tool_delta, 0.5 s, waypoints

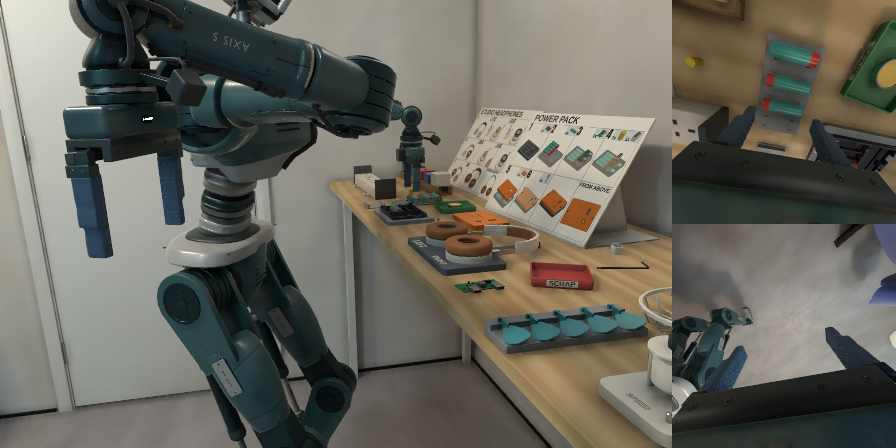R -202 124 515, 0 100 0, -27 0 -96, 110. L 220 292 1607, 0 100 0, 17 0 -99, 76. Base. Camera 1200, -1 24 97, 100 4 0

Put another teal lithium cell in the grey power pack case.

R500500500 L505495529500500500500 B500500500
